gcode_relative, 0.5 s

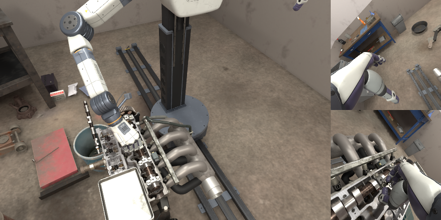R 434 -480 742, -1 -1 -100, 91 42 -1, 7, tips 17 31 106, 18 63 108, 7 43 74, -10 40 66, -21 38 59. L 625 -13 1258, 0 0 -100, -100 0 0, 96, tips 15 12 123, 21 -106 124, 4 -106 125, -13 -107 122, -28 -104 102. Base. Camera 920 -562 1474, -61 29 -74, 44 90 -1

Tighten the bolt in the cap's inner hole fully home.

T1 G91 G1 X0.8 Y3.3 Z0.0 A0.1 B-0.1 C46.7 S7.3
